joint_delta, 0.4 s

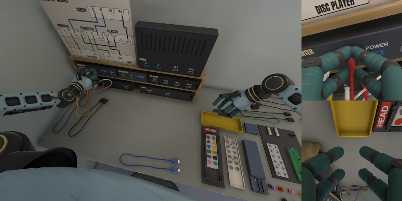R joints 66 52 -75 85 104 -72 -159, 512 -193 920, -4 50 -86, -100 -8 0, 20, tips 19 -18 131, 19 18 131, -19 18 131, -19 -18 131. L joints 67 93 -108 109 -54 -35 -143, 521 473 954, 97 10 -24, 4 -97 -24, 0, tips 19 4 130, 19 -5 130, -19 -10 130, -19 11 131. Torso joints 730. Base. Head 17 54. Camera 123 22 1420, 55 17 -81, 29 -96 0

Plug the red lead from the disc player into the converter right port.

R500498500496500499499501t500500500i500500500m500500500r500500500 L502487504484506506500500t500478486i500534474m500536475r500465475 B500500500
